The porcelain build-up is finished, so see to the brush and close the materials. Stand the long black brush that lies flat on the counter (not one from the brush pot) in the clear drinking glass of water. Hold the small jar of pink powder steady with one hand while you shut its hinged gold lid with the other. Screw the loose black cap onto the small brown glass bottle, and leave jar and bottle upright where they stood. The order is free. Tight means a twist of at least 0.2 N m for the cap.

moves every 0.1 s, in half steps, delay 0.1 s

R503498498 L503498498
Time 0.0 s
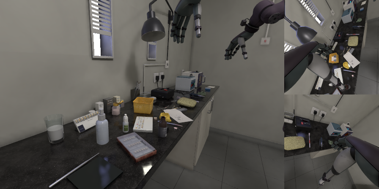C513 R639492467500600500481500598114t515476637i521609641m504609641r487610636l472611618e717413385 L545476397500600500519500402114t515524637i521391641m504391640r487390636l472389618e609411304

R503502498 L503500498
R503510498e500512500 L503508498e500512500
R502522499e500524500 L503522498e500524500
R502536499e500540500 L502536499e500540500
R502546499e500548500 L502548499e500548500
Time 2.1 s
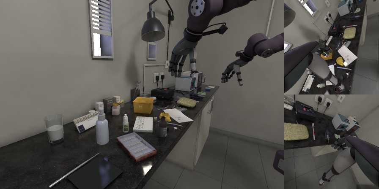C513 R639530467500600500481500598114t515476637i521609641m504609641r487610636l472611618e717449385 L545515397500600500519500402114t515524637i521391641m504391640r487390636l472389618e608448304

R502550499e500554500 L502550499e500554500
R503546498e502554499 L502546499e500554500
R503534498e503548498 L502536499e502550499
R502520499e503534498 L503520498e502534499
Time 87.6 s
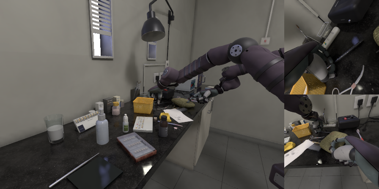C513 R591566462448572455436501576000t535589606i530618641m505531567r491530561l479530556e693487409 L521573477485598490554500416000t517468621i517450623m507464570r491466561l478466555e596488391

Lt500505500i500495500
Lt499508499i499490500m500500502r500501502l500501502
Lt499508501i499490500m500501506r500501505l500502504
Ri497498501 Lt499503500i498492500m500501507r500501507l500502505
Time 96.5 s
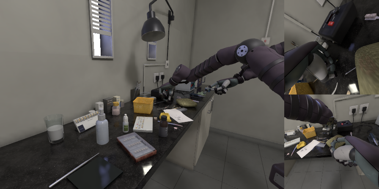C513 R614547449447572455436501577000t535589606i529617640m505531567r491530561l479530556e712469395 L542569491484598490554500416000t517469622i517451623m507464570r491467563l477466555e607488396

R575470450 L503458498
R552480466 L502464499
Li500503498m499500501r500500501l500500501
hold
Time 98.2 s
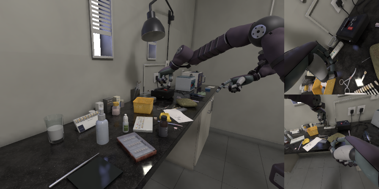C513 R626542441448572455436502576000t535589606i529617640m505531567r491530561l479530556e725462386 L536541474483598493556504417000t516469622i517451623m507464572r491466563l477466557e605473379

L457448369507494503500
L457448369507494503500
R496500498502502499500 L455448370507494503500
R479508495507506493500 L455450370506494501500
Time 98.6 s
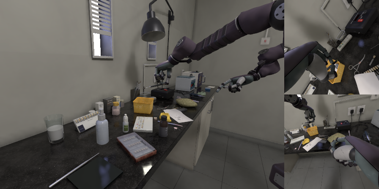C513 R626542441448572455436502576000t535589606i529617640m505531567r491530561l479530556e725462386 L529534455481598496559508419000t516469622i517451623m507464572r491466563l477466557e604463359

R457520494517512486500 L455450370507494500500
R434530490526518477500 L454452371508492501500
R422536489532522473500 L453452374510492500500
R413536488535524470500e369494414 L452454380512490499500
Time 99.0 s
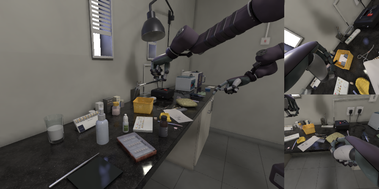C513 R619546441452581465441500581000t535589606i529617640m505531567r491530561l479530556e720461383 L520524431480598500562513422000t516469621i517451623m507464572r491466563l477466557e597461335

R413536488535524470500e348506394 L449456385514490500500i501504497
R412534489535524470500 L444456385517488500500t500497499m500500499r500500499l500500499
R410536490537524469500 L439454384520488498500
R411538491538524471500 L427454382527484496500
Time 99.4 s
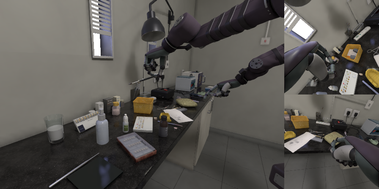C513 R605554440464592486452495587000t535589606i529617640m505531567r491530561l479530556e697462368 L511517412480598508566519428000t516469621i517451623m507464571r491466562l477466556e591466312

R413542495537524472500 L420456383533482494500t500498500
R424546499533520477500 L411460387539478492500m500500501r500500501
R437550505526516482500 L405462393545476491500i500503498l500500501
R454552510520512486500 L398468400551474489500t500497499
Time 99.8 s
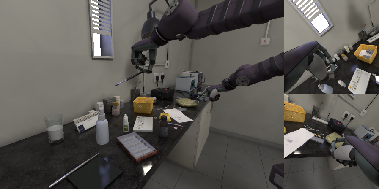C513 R593561441478597505460486591000t535589606i529617640m505531567r491530561l479530556e667477345 L499511396482596522573528438000t516470622i518451622m507464571r491466562l477466556e589472297

R466550514515508490500 L393474409557472487500
R478538513 L391480420561470486500e471544462
R490520510505502497500 L390486433564470487500
R498506504502502499500 L394492447564470487500
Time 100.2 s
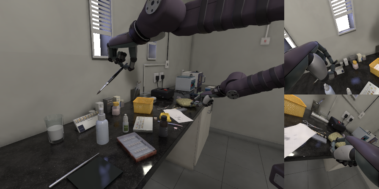C513 R586570443485598516464480591000t535589606i529617640m505531567r491530561l479530556e654492339 L479506381483584552585539464000t516470622i517451622m507465572r491466563l477466557e586479288

L397496457565470484500
L399498463565470484500
L399500468565470484500t501496499
L399502471566468486500
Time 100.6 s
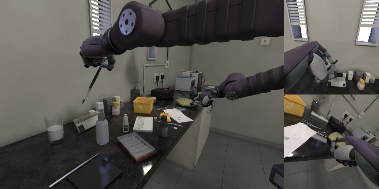C513 R586570444486598517464479591000t535589606i529617640m505531567r491530561l479530556e653493339 L461504375479562576592538494000t516470622i517451622m507465572r491466563l477466557e580484287

L400502472565468484500i501504499m500499499r500500499l500500499
L401502474563468485500i501504498
L403500473563468485500
L404504472563470485500
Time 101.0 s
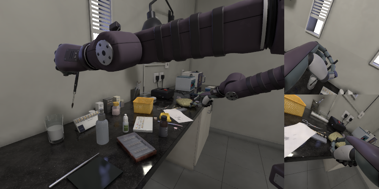C513 R586570444486598517464479591000t535589606i529617640m505531567r491530561l479530556e653493339 L446504371471537588594528519000t517469622i518451623m507464571r491466562l477466556e572488293

L407510465561470486500
L418518460551474489500
L436522457538478491500
L460516464523486494500
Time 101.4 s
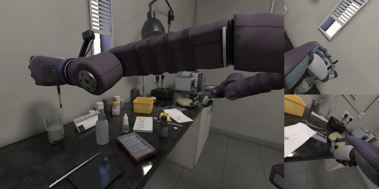C513 R586570444486598517464479591000t535589606i529617640m505531567r491530561l479530556e653493339 L427505365457506590590508543000t517469622i518451623m507464571r491466562l477466556e564493300

L481508479i500503498
L494502492504496499500t499497499
Li500503499m500501501
Lr500500501l500500501
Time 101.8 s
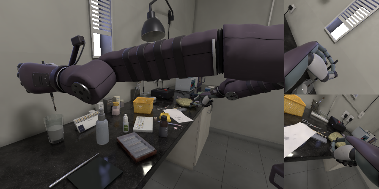C513 R586570444486598517464479591000t535589606i529617640m505531567r491530561l479530556e653493339 L423507362453501588588503547000t517469622i517451623m507464571r491466562l477466556e561496301

hold
L500498500
L491502511
L480510524499500498500
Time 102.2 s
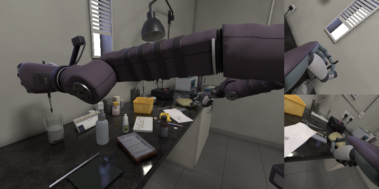C513 R586570444486598517464479591000t535589606i529617640m505531567r491530561l479530556e653493339 L423507362452501588588503547000t516469622i517451623m507465571r491466563l477466557e561496302

L475526530496500498500
L478540528493500497500
L485558518492500496500
L494570509492500496500
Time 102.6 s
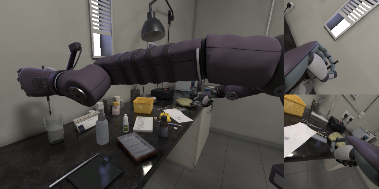C513 R586570444486598517464479591000t535589606i529617640m505531567r491530561l479530556e653493339 L419510366453503588588503547000t516469622i517451623m507465571r491466563l477466557e557499306

L501578502492498496500e487518506
L503578500492498496500e488518504
L503570500492500496500e490520502
L503560498e489522498
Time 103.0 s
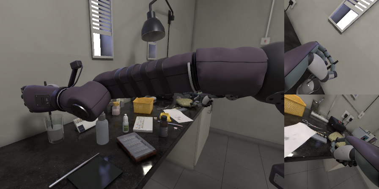C513 R586570444486598517464479591000t535589606i529617640m505531567r491530561l479530556e653493339 L418525367452509588588503548000t516469622i517451623m507465571r491466563l477466557e555502307

R502500499 L502546496e490522497
L505532494e494516492
L510520486e500510486
L514510478e506504477
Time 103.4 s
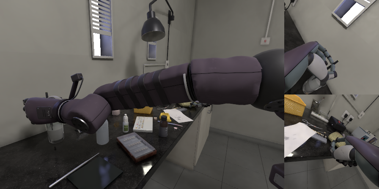C513 R586570444486598517464479591000t535589606i529617640m505531567r491530561l479530556e653493339 L418533367453511588588503547000t516469622i517451623m507465571r491466563l477466557e553505307

L518504473e510500473
L518502473e510500473
L512502479e506502481
Le502504489
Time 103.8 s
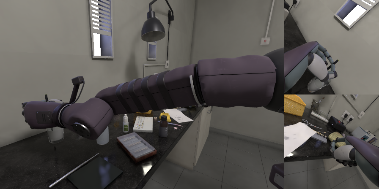C513 R586570444486598516464479591000t535589606i529617640m505531567r491530561l479530556e653493339 L421534362453511587588503547000t517469622i517451623m507465571r491466563l477466557e555505303

Lt500497499i501504498
Li501504497
Lm499499499r500500499l500500499
hold
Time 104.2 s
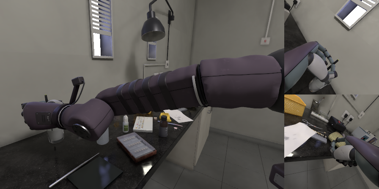C513 R586570444486598517464479591000t535589606i529617640m505531567r491530561l479530556e653493339 L421534362453511587588503547000t517469622i517451623m507465571r491466563l477466557e555505302

R497498507 Lt500498499i500502499m500500499
R488498518 Lt500501500i500500501m501501501r500500501l500500501
R480498524 Lt500503500i500497500r500500501
R474500526 L503498500t499505501i500495500
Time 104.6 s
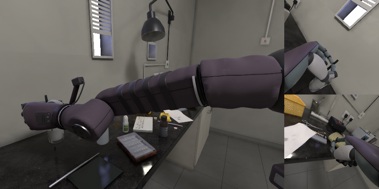C513 R585570445486598517464479591000t535589606i529617640m505531567r491530561l479530556e653494340 L421534362453511588588503547000t517470622i517451624m507465571r491466562l477466556e555505302

R472498522 Lt498511500i498487499m500500503r500501502l500501502
R471498521 Lt498515500i498482500m499500505r500502504l500501504
R472498519 Lt499510499m499500506r500502505l500501504
R473498521 Li499492500m499500505r500501505l500501503
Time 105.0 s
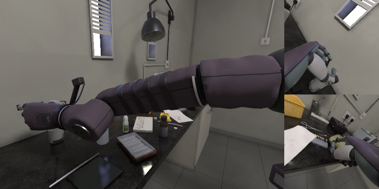C513 R581570449486598516464480591000t535589606i529617640m505531567r491530561l479530556e650496344 L421535362453511587588503547014t515481622i516438623m507465574r491467565l478467559e556505302

R473498521 Ll500501502
R476498522 Lm500500502
R479498522
R482498523
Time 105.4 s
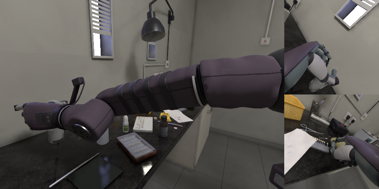C513 R575570453486598516464480591000t535589606i530617640m505531567r491530561l479530556e648500349 L421534362453511587588503547023t515485622i515430623m506465579r491468570l478468562e556505302

R486492512
R492484496
R499478481
R502474474
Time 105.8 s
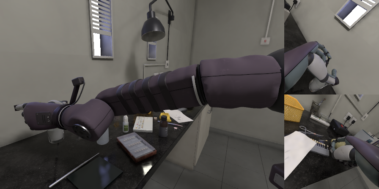C513 R573569454486598516464480591000t535589606i529617640m505531567r491530561l479530556e648501352 L421534362453511588588503547023t515485622i515430623m507465580r491468570l478468562e556505302

R505480479
hold
hold
hold
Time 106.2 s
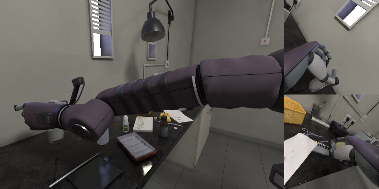C513 R573566451486598517464479591000t535589606i529617640m505531567r491530561l479530556e649499349 L421534362453511588588503547023t515485622i515430623m507465580r491468570l478468562e556505302

R502498499
Re502496503
Re509486509
Re514478517
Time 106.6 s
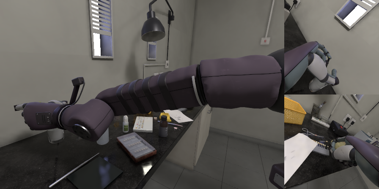C513 R573566451486598517464479591000t535589606i529617640m505531567r491530561l479530556e649499349 L421534362453511588588503547023t515485622i515430623m507465580r491468570l478468562e556505302

Re518474519
Re519472521
Re520472522
Re520474525
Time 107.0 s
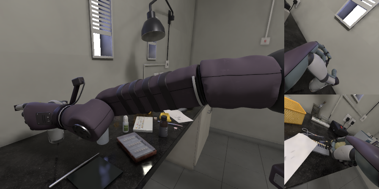C513 R573566451486598517465479591000t535589606i529617640m505531567r491530561l479530556e651495352 L421534362453511588588503547023t515485622i515430623m507465580r491468570l478468562e556505302

Re520474525
Re521476527
R503496498e521476527 L503496498
R506480488e525472514 L502492486
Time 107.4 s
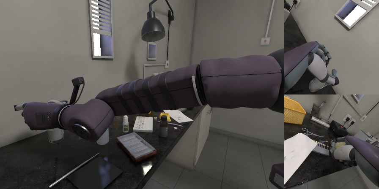C513 R573566451486598517464479591000t535589606i529617640m505531567r491530561l479530556e655490356 L421534362453511588588503547023t515485622i515430623m507465580r491468570l478468562e556505302

R513460476e529464497 L502484472
R525438463e539452475 L502478457
R541430454e550444463 L504476451
R566430451e562436452 L508470445
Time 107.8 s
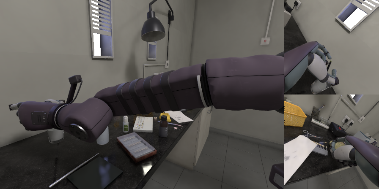C513 R576560447486598517464479591000t535589606i530617640m505531567r491530561l479530556e660484356 L421532357453511588588503547023t515485622i515430623m507465580r491468570l478468562e556505299

R588434451e573432444 L514462439
R603438452e581432441 L522450431
R610442452e590436444 L532440424
R610444452e603436455 L537434420
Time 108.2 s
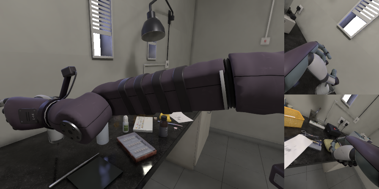C513 R589549439485597517464479591000t535589606i529617640m505531567r491530561l479530556e671473347 L423526347453511587588503547023t515485622i515430623m507465580r491468570l478468562e560504292

R609448453e608442463 L540430421
R595454461e598452473 L536438433
R574466470e577466478 L531450447
R546478482e548480488 L520468469
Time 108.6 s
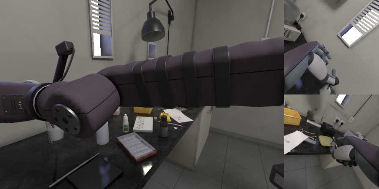C513 R606540432485597517465479591000t535589606i529617640m505531567r491530561l479530556e688463339 L429516334453511587588503547023t515485622i515430623m507465580r491468570l478468562e568501283

R523490491e524492496
Re507498500
L502498499
hold
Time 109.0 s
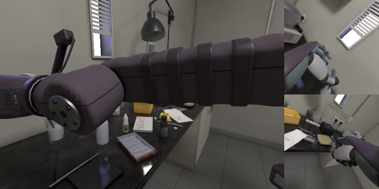C513 R610539430486598517464479591000t535589606i529617640m505531567r491530561l479530556e694461338 L431513332453511588588503547023t515485622i515430623m507465580r491468570l478468562e571501279

hold
hold
hold
R502498503 L502498503
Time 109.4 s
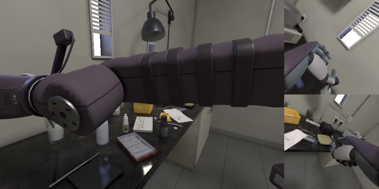C513 R610539430486598517464479591000t535589606i529617640m505531567r491530561l479530556e694461338 L431513332453511588588503547023t515485622i515430623m507465580r491468570l478468562e571501279

hold
hold
hold
hold
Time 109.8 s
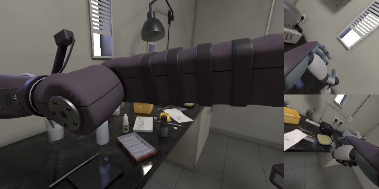C513 R611539431486598517464479591000t535589606i529617640m505531567r491530561l479530556e694461338 L431513332453511588588503547023t515485622i515430623m507465580r491468570l478468562e571501279

hold
hold
hold
hold
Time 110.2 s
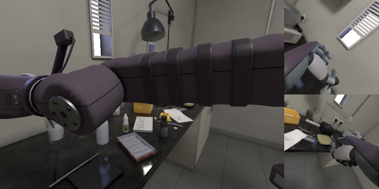C513 R611539431486598517464479591000t535589606i529617640m505531567r491530561l479530556e694461338 L431513332453511588588503547023t515485622i515430623m507465580r491468570l478468562e571501279

hold
hold
hold
hold
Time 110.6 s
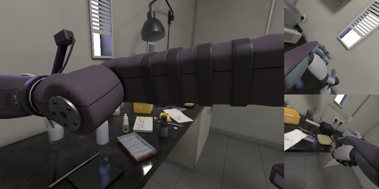C513 R611539431486598517464479591000t535589606i529617640m505531567r491530561l479530556e694461338 L431513332453511588588503547023t515485622i515430623m507465580r491468570l478468562e571501279

hold
hold
hold
hold
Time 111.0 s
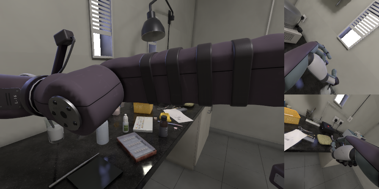C513 R611539431486598517464479591000t535589606i529617640m505531567r491530561l479530556e694461338 L431513332453511588588503547023t515485622i515430623m507465580r491468570l478468562e571501279

done
